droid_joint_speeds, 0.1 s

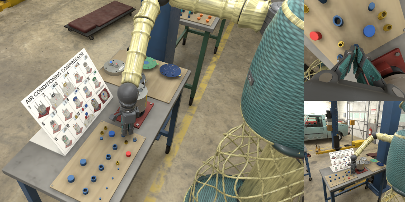R joints 91 27 57 106 81 58 63, 644 -30 32, 0 1 -100, 31 -95 -1, 7. Torso joints 826. Camera 567 762 991, -2 -72 -69, -100 -4 7

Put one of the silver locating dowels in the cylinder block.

[0.03, 0.10, 0.14, 0.10, 0.03, 0.14, 0.15, 1.00, 0.023]
